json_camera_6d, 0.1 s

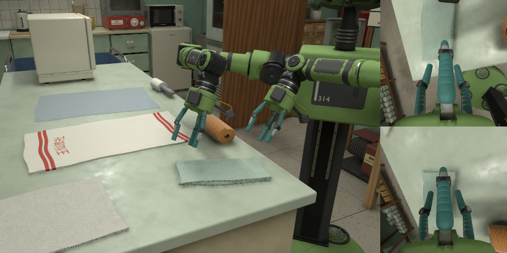R -9 40 918, -32 95 -4, -60 -17 78, 60. L 199 24 941, -52 85 -5, -52 -26 81, 59. Camera 466, 0 -92 -38
{"right": {"position": [-0.009, 0.040, 0.918], "rotation": [-0.729, -0.275, -0.626, -0.603, -0.173, 0.779], "gripper": 0.060}, "left": {"position": [0.199, 0.024, 0.941], "rotation": [-0.682, -0.448, -0.578, -0.517, -0.264, 0.814], "gripper": 0.059}}

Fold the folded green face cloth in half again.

{"right": {"position": [0.017, 0.042, 0.902], "rotation": [-0.673, -0.100, -0.733, -0.707, -0.201, 0.678], "gripper": 0.067}, "left": {"position": [0.213, 0.008, 0.923], "rotation": [-0.696, -0.353, -0.625, -0.531, -0.334, 0.779], "gripper": 0.067}}
